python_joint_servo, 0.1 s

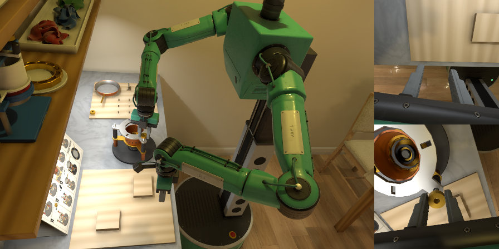R joints 67 7 -95 88 67 -83 -170, 497 87 175, 0 -1 -100, -96 27 0, 27. L joints 29 71 -51 116 66 -80 30, 445 409 201, 0 0 -100, -17 -99 0, 42. Torso joints 903. Base. Camera 562 965 1015, -21 -73 -65, -98 15 14
right.servo_j([1.162, 0.115, -1.653, 1.538, 1.161, -1.440, -2.967])
right.gripper.move(0.027)
left.servo_j([0.511, 1.246, -0.883, 2.017, 1.154, -1.395, 0.528])
left.gripper.move(0.042)
torso.move(0.903)
base.move(0.000, 0.000, 0.000)

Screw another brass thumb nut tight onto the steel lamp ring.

right.servo_j([1.159, 0.120, -1.655, 1.541, 1.158, -1.437, -2.966])
right.gripper.move(0.017)
